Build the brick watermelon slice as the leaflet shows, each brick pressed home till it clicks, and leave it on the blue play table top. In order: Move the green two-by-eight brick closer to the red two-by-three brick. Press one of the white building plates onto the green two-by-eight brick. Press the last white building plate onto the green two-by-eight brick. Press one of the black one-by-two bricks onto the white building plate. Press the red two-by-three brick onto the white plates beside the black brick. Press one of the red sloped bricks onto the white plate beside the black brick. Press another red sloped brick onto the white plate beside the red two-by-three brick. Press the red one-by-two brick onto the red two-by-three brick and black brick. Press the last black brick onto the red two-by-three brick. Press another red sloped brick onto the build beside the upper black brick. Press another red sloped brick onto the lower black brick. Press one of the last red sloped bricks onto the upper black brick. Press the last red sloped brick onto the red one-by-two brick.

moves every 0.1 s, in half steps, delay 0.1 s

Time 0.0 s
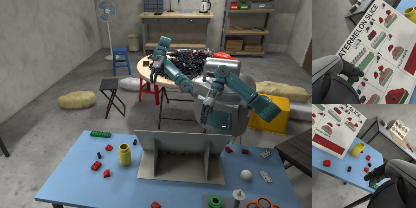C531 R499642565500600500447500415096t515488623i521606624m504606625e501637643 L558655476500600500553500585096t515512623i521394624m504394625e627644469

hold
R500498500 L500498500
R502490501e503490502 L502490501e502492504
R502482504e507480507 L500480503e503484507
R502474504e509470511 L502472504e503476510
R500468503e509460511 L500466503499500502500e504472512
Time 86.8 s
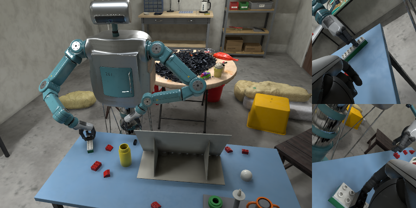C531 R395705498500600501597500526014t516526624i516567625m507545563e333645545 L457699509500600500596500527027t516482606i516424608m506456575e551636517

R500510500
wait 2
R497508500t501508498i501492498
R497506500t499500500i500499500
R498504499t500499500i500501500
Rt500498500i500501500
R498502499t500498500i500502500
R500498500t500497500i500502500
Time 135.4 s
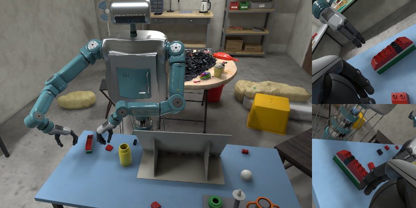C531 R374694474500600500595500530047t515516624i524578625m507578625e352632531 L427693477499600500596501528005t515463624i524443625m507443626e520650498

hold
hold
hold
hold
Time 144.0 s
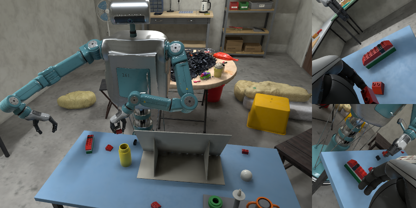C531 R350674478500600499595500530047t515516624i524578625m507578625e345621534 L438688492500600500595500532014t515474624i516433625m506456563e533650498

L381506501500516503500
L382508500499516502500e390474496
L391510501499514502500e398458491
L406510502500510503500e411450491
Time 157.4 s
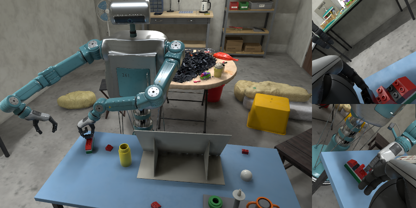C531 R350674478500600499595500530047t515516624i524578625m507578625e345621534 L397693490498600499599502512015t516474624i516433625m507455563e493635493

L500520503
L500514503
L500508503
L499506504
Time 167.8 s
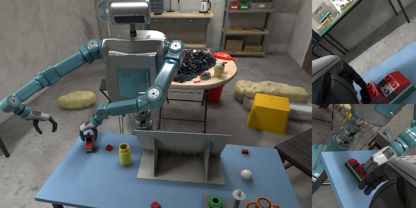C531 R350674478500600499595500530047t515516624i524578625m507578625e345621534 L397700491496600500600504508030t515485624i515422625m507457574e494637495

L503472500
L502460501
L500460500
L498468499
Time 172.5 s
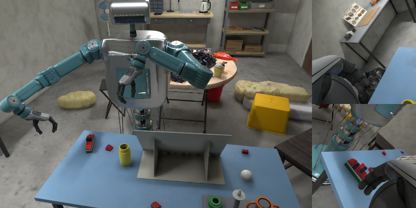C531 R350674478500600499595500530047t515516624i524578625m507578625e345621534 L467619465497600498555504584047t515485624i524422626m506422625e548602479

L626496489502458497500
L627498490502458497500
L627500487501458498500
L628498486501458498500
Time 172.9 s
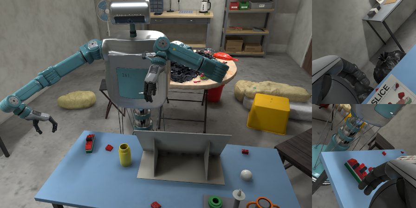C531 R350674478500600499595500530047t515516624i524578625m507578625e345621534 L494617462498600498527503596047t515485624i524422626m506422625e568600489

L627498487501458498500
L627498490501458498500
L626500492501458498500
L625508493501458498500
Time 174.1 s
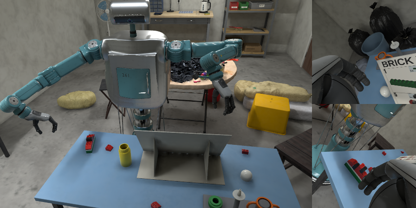C531 R350674478500600499595500530047t515516624i524578625m507578625e345621534 L571637460500600500440500580047t515485624i524422626m506422625e599590540

L577598516498464499500
L573600518500466500500
L572602519500468500500
L572600519500470500500
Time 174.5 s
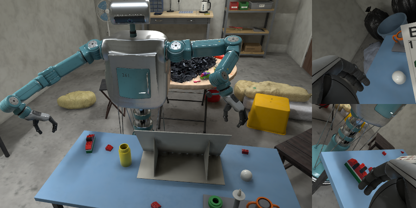C531 R350674478500600499595500530047t515516624i524578625m507578625e345621534 L588658464500600499421500561047t515485624i524422626m506422625e599589543

L572600517500472500500
L572600517500474500500
L569598517500474500500
L560588516500478500500
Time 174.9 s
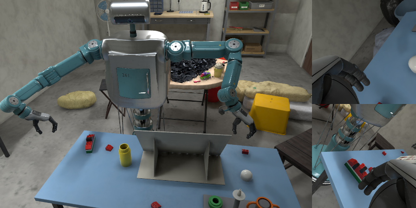C531 R350674478500600499595500530047t515516624i524578625m507578625e345621534 L606683468499600500409500541047t515485624i524422626m506422625e599595537

L548576512500484497500
L530554506500492497500
L512532504
L503514502
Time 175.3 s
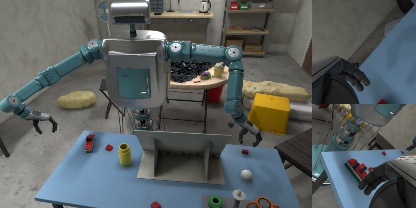C531 R350674478500600499595500530047t515516624i524578625m507578625e345621534 L615696470500600500405500532047t515485624i524422626m506422625e598600533

L500504500500500500500
hold
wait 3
L498500499
hold
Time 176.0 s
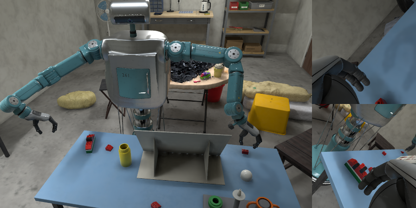C531 R350674478500600499595500530047t515516624i524578625m507578625e345621534 L615698470500600500405500532047t515485624i524422626m506422625e598601532

hold
hold
L499512504
L499524509
L497536510
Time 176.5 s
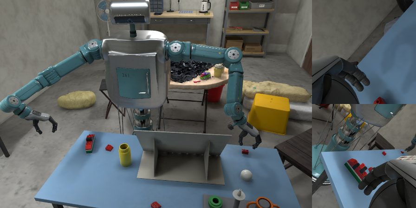C531 R350674478500600499595500530047t515516624i524578625m507578625e345621534 L615700471500600500405500532047t515485624i524422626m506422625e597601532

L499544509
L498544506
L499536504
L499524502
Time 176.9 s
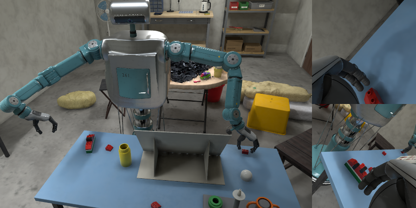C531 R350674478500600499595500530047t515516624i524578625m507578625e345621534 L615709473500600500405500532047t515485624i524422626m506422625e596607529

L498514499
hold
L500502500
Lt500497500i500503500m500503500
Lt500492500i500509500m500508500
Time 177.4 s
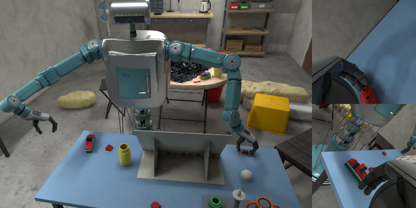C531 R350674478500600499595500530047t515516624i524578625m507578625e345621534 L614711472500600500405500532047t515485624i524422626m506422625e596608528

Lt500488500i500512500m500512500
Lt500488500i500513500m500512500
Lt500489500i500506500m500505500
Lt500497499i499502499m500501499
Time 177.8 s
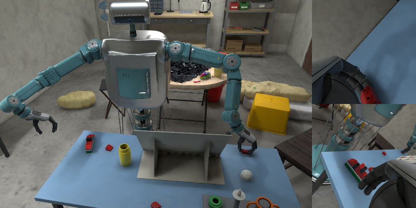C531 R350674478500600499595500530047t515516624i524578625m507578625e345621534 L614711472500600500405500532028t515476625i524433626m506433626e596608528

Lt501489497i499505498m500504498
Lt502482494i498510497m500509496
Lt502479494i499511497m500510496
L500498500t502479494i499513497m500511496
L496486499
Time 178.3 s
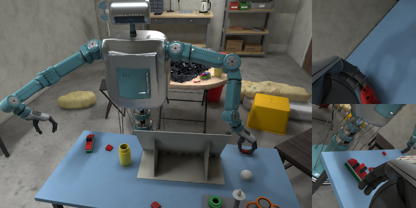C531 R350674478500600499595500530047t515516624i524578625m507578625e345621534 L614711473500600500405500532026t515474624i524433626m506433625e596608528

L489466495500502500500
L469438488500508500500
L446416483500516500500
L432404479500522500500
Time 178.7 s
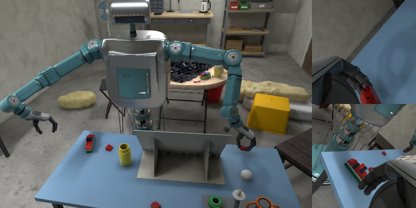C531 R350674478500600499595500530047t515516624i524578625m507578625e345621534 L609702471500600500407500536026t515475624i525434626m507433625e597604530

L429402476500524500500
L429400476502526501500
L429400476502528501500
L429400479500530500500e505484523
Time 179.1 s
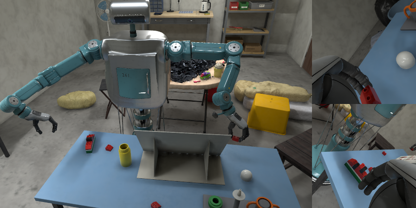C531 R350674478500600499595500530047t515516624i524578625m507578625e345621534 L594680466500600500415500552026t515475624i525434626m507433625e599595536

L428404481500532500500e502490518
L425406478502532501500
L420408478502532501500
L415410479502534501500
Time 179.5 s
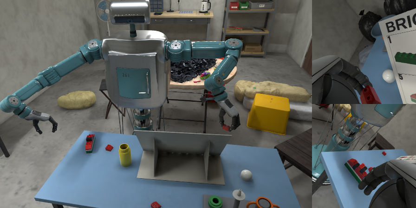C531 R350674478500600499595500530047t515516624i524578625m507578625e345621534 L578659462501600500429501571026t515475624i525434626m507433625e599592539

L411416481502536501500
L405422482502536501500
L398428481499536502500
L392442487500538500500
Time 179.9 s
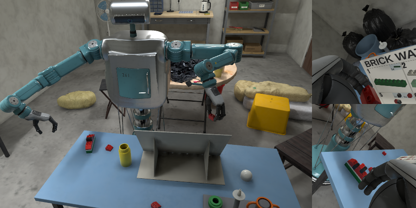C531 R350674478500600499595500530047t515516624i524578625m507578625e345621534 L558641458500600500450500587026t515475624i525434626m507433625e598594533

L386456495502538501500
L381474499502538501500
L377486501500540500500t503479494m499510497e455522414
L374496504500540500500e445518415
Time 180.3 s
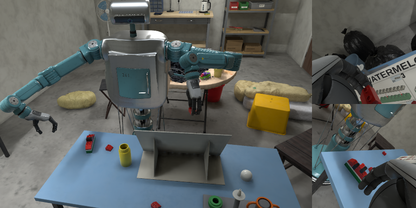C531 R350674478500600499595500530047t515516624i524578625m507578625e345621534 L533633457500600500477500597026t515475624i525434626m507433625e592599517

L374498511502540501500e440518418
L374498518502540501500e434518421
L375498521499540502500e426514425
L376498520499540502500
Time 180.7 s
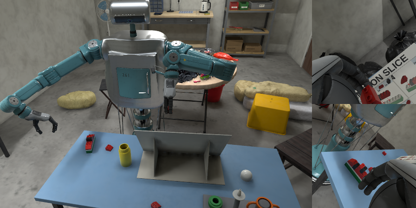C531 R350674478500600500595500530047t515516624i524578625m507578625e345621534 L502632460501600500511500599026t516475624i525434626m506434625e575604494

L377498521502540501500
L378500524502540501500
L377500525499540502500
L377500525499538502500e407500458
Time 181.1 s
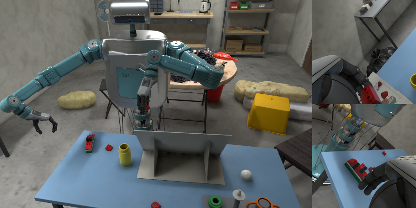C531 R350674478500600499595500530047t515516624i524578625m507578625e345621534 L479632464501600501536499593026t516475624i525434626m506434625e560606484

L377502525502538501500
L377504528502538501500
L375506531499538502500
L376508532499538502500
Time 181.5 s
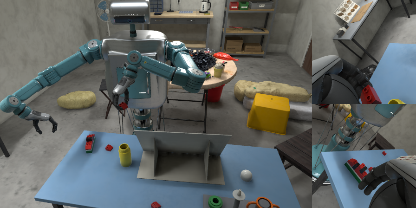C531 R350674478500600499595500530047t515516624i524578625m507578625e345621534 L452633470501600501561498579026t516475624i525434626m506434625e538606477

L378510534500538503500
L379516532502536501500e407498503
L380522527500534503500
L384532525499534502500
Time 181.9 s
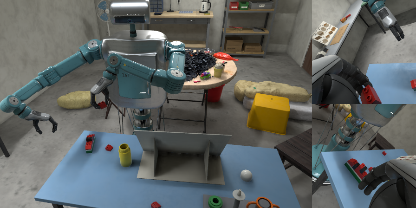C531 R350674478500600499595500530047t515516624i524578625m507578625e345621534 L426635477502600501581498559026t516475624i525434626m506434625e516606476

L388546526499532502500e420494519
L402566524500532503500e434474517
L421584518500530503500e447496519
L450606508500528503500e466538520
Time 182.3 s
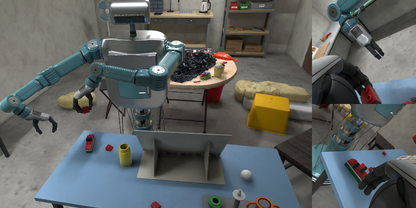C531 R350674478500600499595500530047t515516624i524578625m507578625e345621534 L403647483502600500593498538026t516475624i525434626m506434625e498604480

L474622501500526503500e484564518
L490628497500526503500e494570518
L496624499500524503500e497578525
L501610498499520502500e499578529
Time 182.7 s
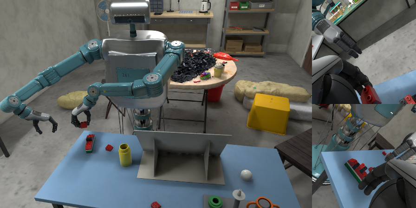C531 R350674478500600499595500530047t515516624i524578625m507578625e345621534 L397672484502600501598498518026t516475624i525434626m506434625e492614484

L504592498500516500500
L504562498
L501536498
L501524498499500502500
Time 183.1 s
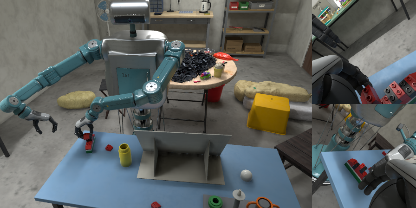C531 R350674478500600499595500530047t515516624i524578625m507578625e345621534 L397689484502600501600498509026t516475624i525434626m506434625e491627489

L500520500
L501516498
L500514500
L500510500
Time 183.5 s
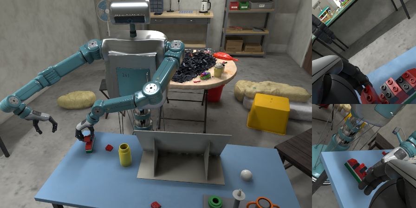C531 R350674478500600499595500530047t515516624i524578625m507578625e345621534 L397693484501600500600499509026t516475624i525434626m506434625e491629491

hold
L500502500
hold
hold
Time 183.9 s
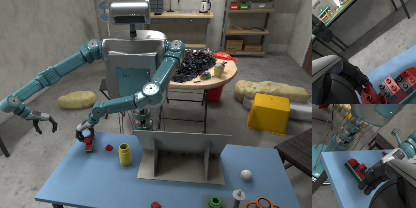C531 R350674478500600499595500530047t515516624i524578625m507578625e345621534 L397694484501600500600499509026t516475624i525434626m506434625e491630491

hold
L499504502502500501500
L499510504
L499512504502502501500
L499514502
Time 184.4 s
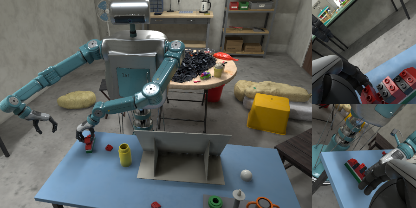C531 R350674478500600499595500530047t515516624i524578625m507578625e345621534 L397696485500600501600500509026t516475624i525434626m506434625e491630492

L499514502e499516512
L500512503e501520513
L500510503
L500508503
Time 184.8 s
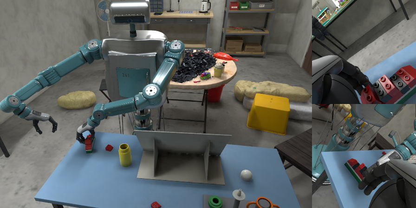C531 R350674478500600499595500530047t515516624i524578625m507578625e345621534 L397698485500600501600500508026t516475624i525434626m506434625e491633494

L498506503
L499506502
hold
hold
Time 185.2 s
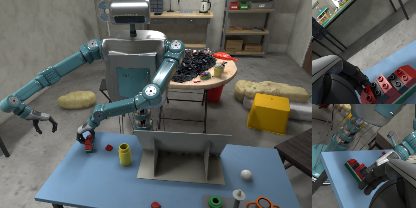C531 R350674478500600499595500530047t515516624i524578625m507578625e345621534 L397699485500600501600500508026t516475624i525434626m506434625e490634495

L501508498
L501510498
L501514498
L501518498
L501516498
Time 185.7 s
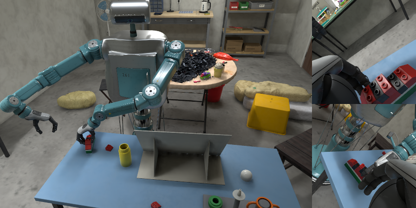C531 R350674478500600499595500530047t515516624i524578625m507578625e345621534 L397700485500600501600500508026t516475624i525434626m506434625e490634495

L503516500
L503518500
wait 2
L503514500t501488498i499505499m500505499
L503510500t500499500i500500501m500501500
L504506498t500501500i500499500m500499500
L504502498t500501500i500498500m500498500
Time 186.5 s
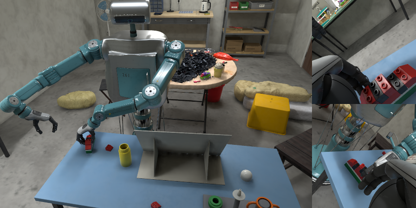C531 R350674478500600499595500530047t515516624i524578625m507578625e345621534 L397700485500600501600500508027t515477625i525434626m506435625e490635495

Lt500502500i500498499m500498500
Lt500502500i500497500m500497500
Lt500508500i500490500m500491500
Lt500507500i499490500m500490500
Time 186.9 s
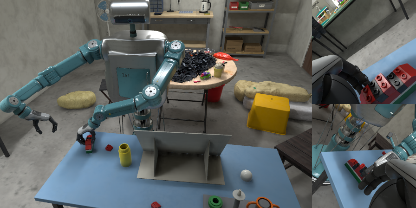C531 R350674478500600499595500530047t515516624i524578625m507578625e345621534 L397701485500600501600500508032t515479625i525432626m506432625e490635495

Lt500504499
hold
L500498500
L500488500
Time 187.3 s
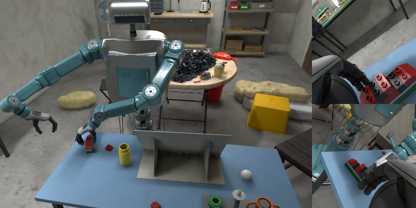C531 R350674478500600499595500530047t515516624i524578625m507578625e345621534 L397701485500600501600500508047t515485624i524422626m506422625e490635495

L500476500
L500458500
L500442503
L499438502
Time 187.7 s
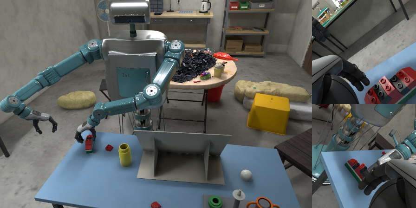C531 R350674478500600499595500530047t515516624i524578625m507578625e345621534 L397694485500600501600500508048t515485624i524422626m506422625e492632492

L500446500499500502500
L500462500
L501480498
L501492498
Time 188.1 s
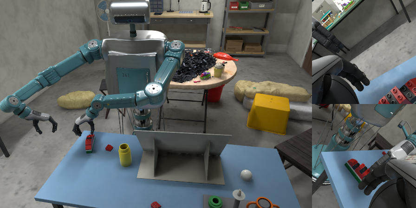C531 R350674478500600499595500530047t515516624i524578625m507578625e345621534 L397684485499600500600501508048t515485624i524422626m506422625e493629490

Le499490494
hold
L500500500
L500498500
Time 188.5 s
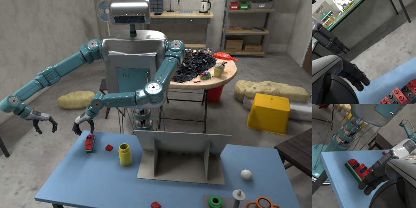C531 R350674478500600499595500530047t515516624i524578625m507578625e345621534 L397683485499600500600501508048t515485624i524422626m506422625e493627489

R497492500e504496498 L500490500498500499500e499506512
R497476500e512488496 L500474500e499502522
R500460500e517478497 L499460502e498490528
R502450501e517470497 L499450502e497480525
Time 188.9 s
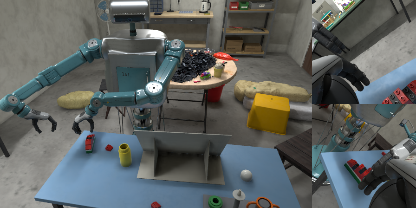C531 R349671478500600499595500530047t515516624i524578625m507578625e346619534 L397680485500600500600500508048t515485624i524422626m506422625e493628491

R500448500e515468496 L499450502e497476522
R500458500e513468495 L500458500e498474520
R500462500e513466495 L500462500e499472519
R501462498e513464495 L500462500e497472518
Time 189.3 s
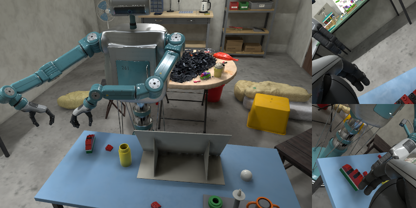C531 R349661478500600499595500530047t515516624i524578625m507578625e349613533 L397670485500600500600500508048t515485624i524422626m506422625e492622496

R500464500e513464495 L500462500e496472519
R500466500e515466493 L500466500e497474522
R500476500e517466493 L500476500e494476525
Re513484495 L500490500e495492521
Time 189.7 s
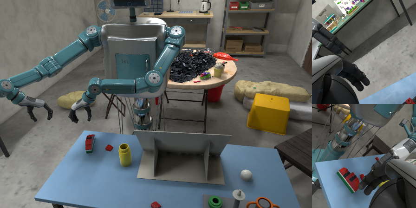C531 R349653478500600499595500530047t515516624i524578625m507578625e352605532 L397662485500600500600500508048t515485624i524422626m506422625e492616500

hold
hold
hold
hold
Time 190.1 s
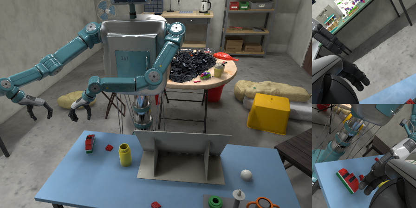C531 R349652478500600500595500530047t515516624i524578625m507578625e354603531 L397661485500600500600500508048t515485624i524422626m506422625e491616503

hold
Re494492501
Re488484504
Re485480504
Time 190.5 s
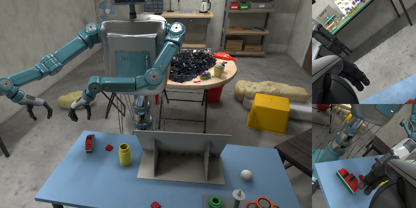C531 R349652478500600500595500530047t515516624i524578625m507578625e353602531 L397660485500600500600500508048t515485624i524422626m506422625e491615503

Re485482507
R500498500e486480502
Re489480502
hold
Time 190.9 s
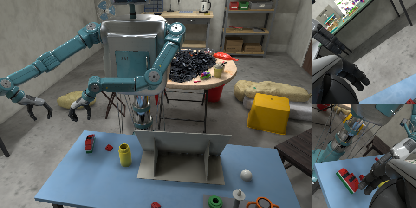C531 R349651478500600500595500530047t515516624i524578625m507578625e350598532 L397660485500600500600500508048t515485624i524422626m506422625e491615503

Re494490501
hold
hold
hold
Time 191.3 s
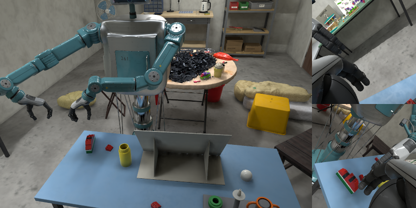C531 R349651478500600499595500530047t515516624i524578625m507578625e349596532 L397660485500600500600500508048t515485624i524422626m506422625e491615503

L507498490e507494490
L516492477e516484477
L527482458e528470461
L538470443502500501500e536458452
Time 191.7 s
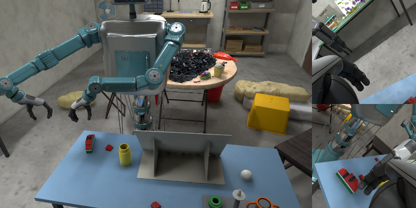C531 R349651478500600499595500530047t515516624i524578625m507578625e349596532 L399660483500600500600500508048t515485624i524422626m506422625e492614500

L546464435e543448450
L549464434e544442452
L544468441e537450462
L536474449e526468477
